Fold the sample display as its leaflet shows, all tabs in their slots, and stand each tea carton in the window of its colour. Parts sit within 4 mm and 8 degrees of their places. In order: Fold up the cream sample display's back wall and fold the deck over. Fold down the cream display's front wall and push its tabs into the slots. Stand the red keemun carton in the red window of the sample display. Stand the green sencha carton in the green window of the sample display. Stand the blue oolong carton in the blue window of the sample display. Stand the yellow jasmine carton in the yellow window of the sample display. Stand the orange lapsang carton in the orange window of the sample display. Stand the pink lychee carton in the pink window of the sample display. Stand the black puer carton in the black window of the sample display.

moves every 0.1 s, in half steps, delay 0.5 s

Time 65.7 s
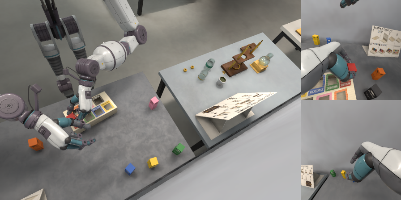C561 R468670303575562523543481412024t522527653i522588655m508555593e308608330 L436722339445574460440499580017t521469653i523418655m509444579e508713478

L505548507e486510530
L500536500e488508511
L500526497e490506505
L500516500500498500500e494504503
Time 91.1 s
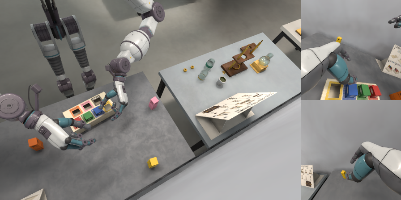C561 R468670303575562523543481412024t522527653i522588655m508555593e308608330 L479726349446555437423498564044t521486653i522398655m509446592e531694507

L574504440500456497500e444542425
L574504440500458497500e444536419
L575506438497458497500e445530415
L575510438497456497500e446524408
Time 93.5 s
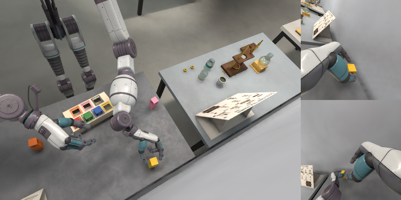C561 R468670303575562523543481412024t522527653i522588655m508555593e308608330 L538738296527553420405501468032t521479653i522406655m509446592e494709444

Li500502500
Lt500495500i501506500
L500502500t500492500i501509500
Lt500490500i501511500
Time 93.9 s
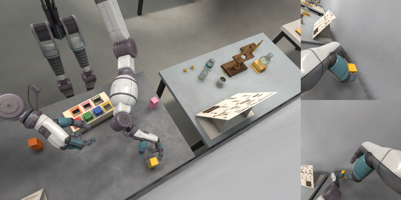C561 R468670303575562523543481412024t522527653i522588655m508555593e308608330 L538739295527553420405501468030t521478653i522408655m509446593e494709443

Lt500489500i500505500
Lt500501500i500501500
L500498500t500498499i501505499m500500499
L500490500t500495498i501510497m500501496
L496476504t501491498i502510497
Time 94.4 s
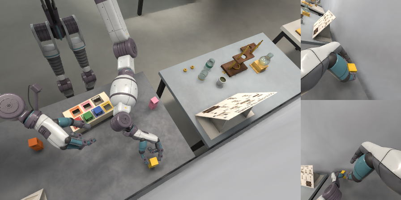C561 R468670303575562523543481412024t522527653i522588655m508555593e308608330 L538739296527553420405501468021t521471653i523415655m509446593e494709443

L478458524501506499500i501508498m500500496
L457448545504516498500t501489498i501509498m500500496e529514564
L444452562504526498500m500500496e544516588
L441458568506534497500m500500496e551510598
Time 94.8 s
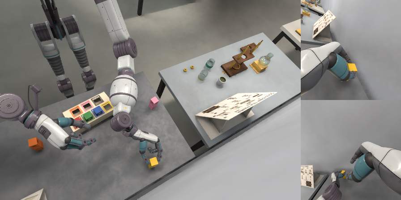C561 R468670303575562523543481412024t522527653i522588655m508555593e308608330 L538739296527553420405501468018t521470653i523417655m509446592e494709443

L437470570507538498500e552504604
L437470570507540498500m500500496e554494601
L435474571507540498500e557484598
L434478573507540498500m500500496e560478595
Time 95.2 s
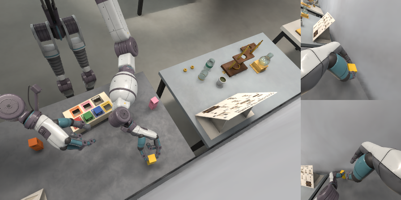C561 R468670302575562523543481412024t522527653i522588655m508555593e308608330 L534732300524554419404502472017t521470653i523418654m509446588e497711449

L434476573507540498500e561470588
L434478573507540498500m500499498e559464583
L434478573508540500500e560456579
L431482573508540500500e559450575
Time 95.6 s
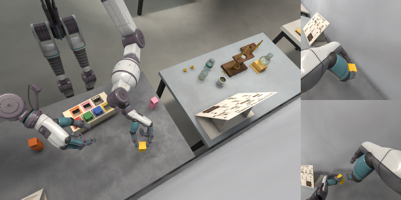C561 R468670303575562523543480412024t522527653i522588655m508555593e308608330 L521724313506557418400504496017t521469653i523418654m509446583e507712468

L433482574507540501500e559444569
L433484574507540501500e557442565
L433486574508540500500e554438560
L433488574508540500500e551436554
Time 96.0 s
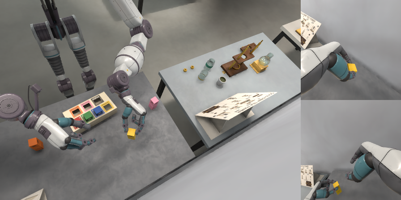C561 R468670303575562523543481412024t522527653i522588655m508555593e308608330 L508719328486561422403506522017t521469653i523418654m509446579e518707485

L433492574508540500500e548434551
L433502574507540501500e543436547
L435518568507540501500
L445530561507538501500
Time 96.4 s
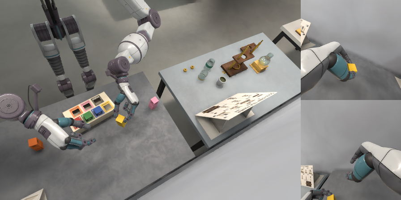C561 R468670303575562523543481412024t522527653i522588655m508555593e308608330 L492715345466565432413505549017t521469653i523418654m509445579e531694502

L466528537507526501500
L489512515
L499502501
hold
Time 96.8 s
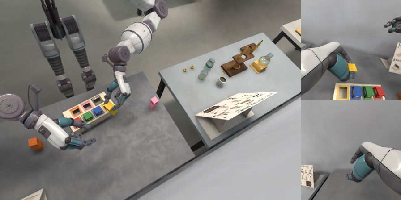C561 R468670303575562523543481412024t522527653i522588655m508555593e308608330 L478715360451569447429503570017t521469653i523418654m509445579e539683511

hold
L506508497499502501500
L507518493
L506524487500500503500
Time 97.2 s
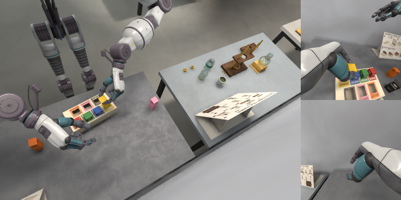C561 R468670303575562523543481412024t522527653i522588655m508555593e308608330 L472719367444570456439500579017t521469653i523418654m509445579e541679513

L502520486500500503500
L510524495493500510500
L518528510487500518500
L522544523481498524500
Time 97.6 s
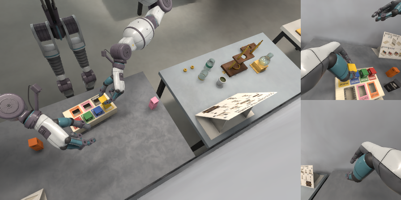C561 R468670303575562523543481412024t522527653i522588655m508555593e308608330 L472720366443570457440500580017t521469653i523418654m509445579e541679513

L520550523481500524500
L511556515488500516500
L504548504e481520509
L499538499t502490498m500499500
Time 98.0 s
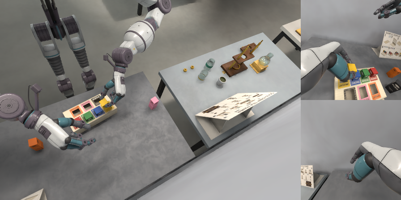C561 R468670302575562523543481412024t522527653i522588655m508555593e308608330 L473724365439566455440499580017t521469653i523418654m509445579e539681516

L501526499
L500514500
hold
hold
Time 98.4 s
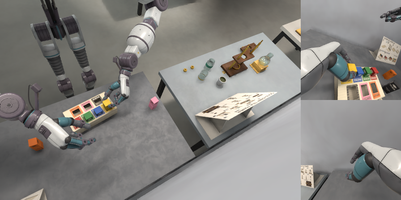C561 R468670303575562523543480412024t522527653i522588655m508555593e308608330 L476733368432553450440499580017t521469653i523418654m509445579e535685523

hold
hold
Lt500495499i500505499
L499504501t499500500i500501500
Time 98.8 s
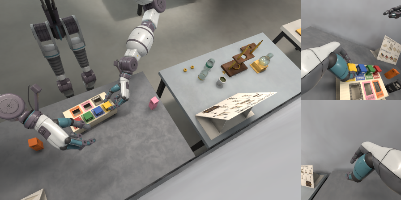C561 R468670303575562523543480412024t522527653i522588655m508555593e308608330 L476737368432553449440500580018t522469653i523418654m509444579e534686522

Lt500501500i500499500
Lt500501500
Lt500501500i500499500
Lt500501500
L500496500t500505500i499495500m500500501
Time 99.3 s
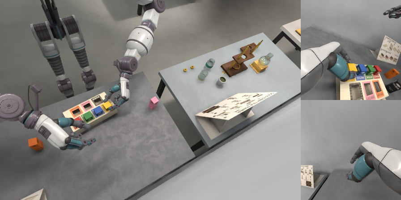C561 R468670303575562523543481412024t522527653i522588655m508555593e308608330 L476737368432553449440500580018t522470653i523417655m509444579e534687522

L500492500t500508500i499490500m500501506
L499482501t500510500i499488500m500502509
L496470504t499511500i499488500m500502509
L496452504i500492500m499500507
L493442499i500495500m499499505
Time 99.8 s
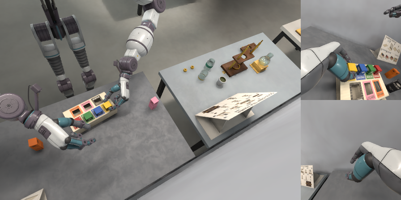C561 R468670303575562523543481412024t522527653i522588655m508555593e308608330 L476738368432553449440499580023t522472653i522415655m509444579e533687523

L464456478499502499500
L431480454498504496500e482544446
L409500439495506493500e468564425
L412500433495508490500e465562420
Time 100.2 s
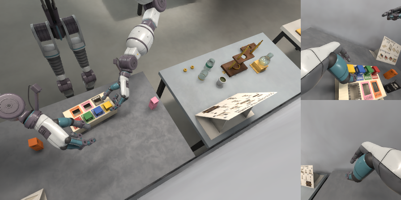C561 R468670303575562523543481412024t522527653i522588655m508555593e308608330 L476733368432553449440499580039t521484653i521401655m509446589e534685523

L412502436495508490500e461558418
L412500436495508490500
L412502436495508490500
L412504436495510490500
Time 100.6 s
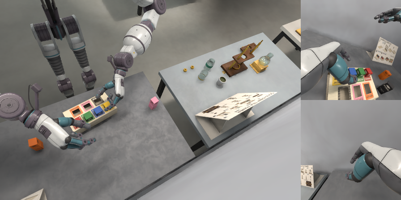C561 R468670303575562523543481412024t522527653i522588655m508555593e308608330 L465726361432554450442502581044t521486653i521398655m508445592e533690515

L415504433495510490500e458536413
L416506435494510492500e458530413
L416506435494510492500e458526413
L416508435494510492500e453524414
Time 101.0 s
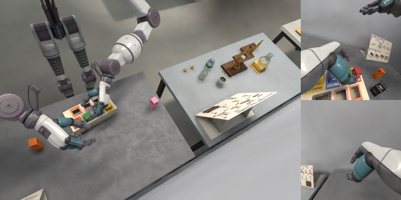C561 R468670303575562523543481412024t522527653i522588655m508555593e308608330 L449727350433556452446508584044t521486653i521398655m508445592e527699502

L416508435495510490500e452518413
L417510433495510490500e452512413
L417514433494512492500
L422516437495512493500
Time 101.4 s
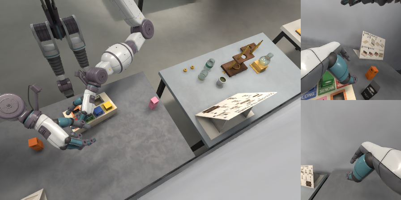C561 R468670303575562523543481412024t522527653i522588655m508555593e308608330 L432728337433558454453514587044t521486653i521398655m508445592e518707485

L451510458
hold
hold
L503498503
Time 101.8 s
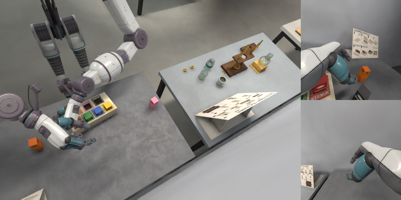C561 R468670303575562523543481412024t522527653i522588655m508555593e308608330 L415730324433561457461520590044t521486653i521398655m508445592e508710467

hold
L484504494t500495500i500503500
L459512482t500494500i500504500
L442518474500498500500t500494500i500505500e445522474
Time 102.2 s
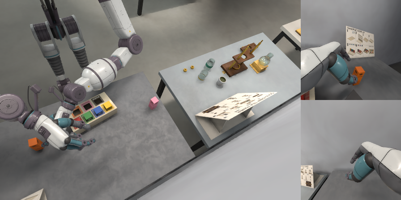C561 R468670303575562523543481412024t522527653i522588655m508555593e308608330 L406732318433562459465522591044t521486653i521398655m508445592e501711457

L444524476t500496500i500505500e442522477
L458526484t500496500i500505500e454518488
L478524491t501500500i500502500e470512497
L493516496t500496499i500505499m500500499e486506501
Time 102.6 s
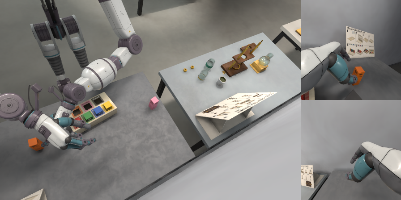C561 R468670303575562523543481412024t522527653i522588655m508555593e308608330 L405732317433562459465522591041t521484653i521399655m508445592e501712457

Lt500499500i500502500m500500501
Lt500498500i500504500m501500500
Lt500500501i500500501m500500501
Li500499500
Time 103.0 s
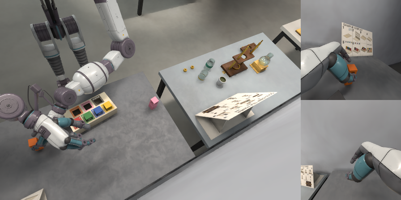C561 R467670303575562523543481412024t522527653i522588655m508555593e308608330 L394737313433562459464522591032t521478653i522405655m508445592e489716452

Lt500499500i500502500
L500502500t500495500i501507500
Lt500492500i501510500
Lt500490500i501511500
Lt500489500i501507500
Lt500499499i500503499
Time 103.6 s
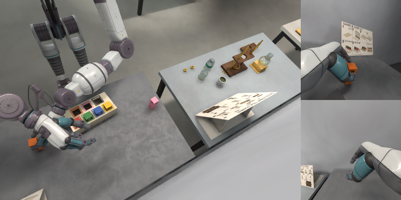C561 R468670303575562523543481412024t522527653i522588655m508555593e308608330 L394738312433562458464522591030t521477654i522407655m508446593e488716452

L500498500t501496498i501507498m500500498
L500488500t501493497i501511497m500501496
L501474501t501490498
L505442507501498499500t501489498m500500496
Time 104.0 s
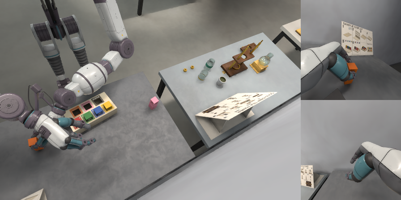C561 R468670303575562523543481412024t522527653i522588655m508555593e308608330 L394739312433562458464522591019t521470654i523416655m508446593e488716452

L512414516503494497500m500500496e529482491
L521400533505492494500m500500496
L533408547507490493500m500500496
L543424563508490494500
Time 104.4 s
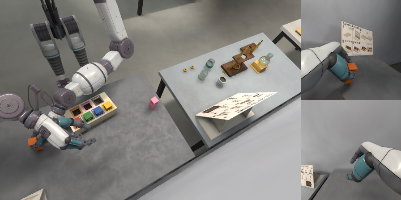C561 R468670303575562523543481412024t522527653i522588655m508555593e308608330 L394737312433562458464522591018t521470653i523418655m508446590e489716452

L552440571508488494500m500500496e547490537
L559460581508488494500e549490550
L562478583507488493500m500499497e550492561
L565500586508490494500e546494574
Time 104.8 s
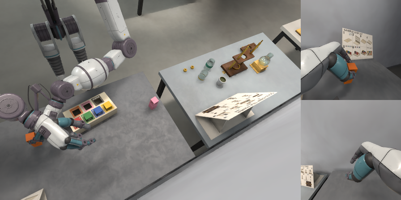C561 R468670303575562523543481412024t522527653i522588655m508555593e308608330 L398721317437564457461521590017t521470653i523418655m508446585e495713452

L565516583508490494500e542494581
L563534582510488492500e537496587
L559548578510488492500e530496589
L553564572508488494500e521498590
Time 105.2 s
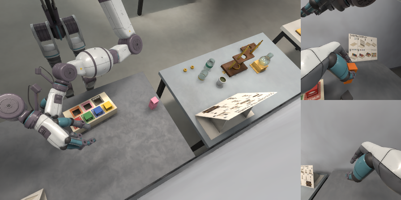C561 R468670303575562523543481412024t522527653i522588655m508555593e308608330 L407710329442568455455519587017t521470653i523418655m508446581e502712458

L545568560508490494500
L527548538
L512520514503498497500
Lt502490498m500499499
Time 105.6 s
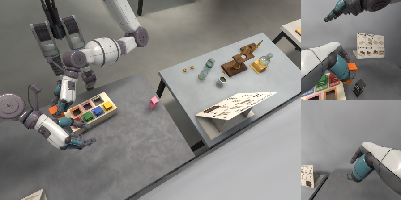C561 R468670303575562523543480412024t522527653i522588655m508555593e308608330 L422713347450574455448517584018t521470653i523418655m508445580e512710479

hold
hold
hold
L503508500500500497500
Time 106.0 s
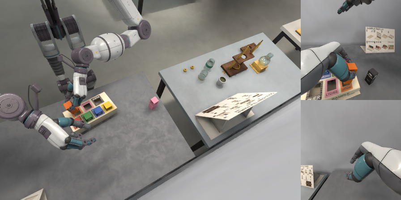C561 R468670303575562523543480412024t522527653i522588655m508555593e308608330 L430724358455577455444515582018t521470653i523418655m508445580e514710490

L506518497498500496500
L502522491
L501520487
L508522497493500510500
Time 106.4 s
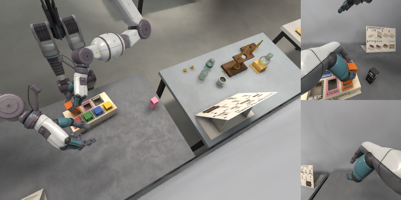C561 R468670303575562523543481412024t522527653i522588655m508555593e308608330 L430724357455577455444515582018t521470653i523418655m508444579e514710490

L520530510487500518500
L524542521481500524500e500498584
L519548520481500524500
L511544515488500516500
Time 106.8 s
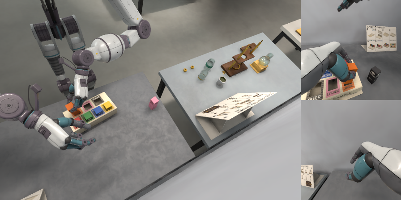C561 R468670303575562523543481412024t522527653i522588655m508555593e308608330 L430728356457578455445517582018t521470653i523418655m508444579e513711490

L503530506
L499512499
L499506499
hold
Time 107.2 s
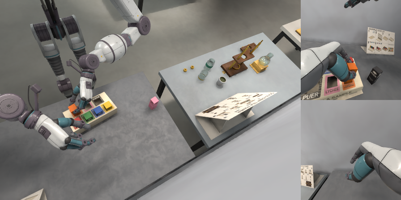C561 R468670303575562523543480412024t522527653i522588655m508555593e308608330 L434734358448568448443517580018t522470653i523418655m508444579e513711499

hold
hold
Lt500495499i501505499
L500502500t500501500i500499500
